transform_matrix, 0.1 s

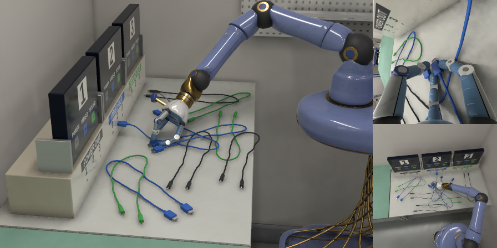R 670 217 818, 43 68 -59, -31 -50 -81, 23, tips 0 -20 147, 19 7 147, -18 7 147. Base. Camera 327 1836 1645, 14 -90 -42, -99 -16 1
matrix: 0.846 -0.310 0.434 0.670 -0.533 -0.502 0.681 0.217 0.007 -0.808 -0.590 0.818; gripper: 0.023; thumb: 0.000 -0.020 0.147; index: 0.019 0.007 0.147; middle: -0.018 0.007 0.147
base: 0.000 0.000 0.000

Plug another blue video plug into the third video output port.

matrix: 0.847 -0.311 0.431 0.670 -0.531 -0.497 0.686 0.219 0.001 -0.810 -0.587 0.816; gripper: 0.015; thumb: 0.000 -0.017 0.145; index: 0.013 0.008 0.145; middle: -0.013 0.007 0.145
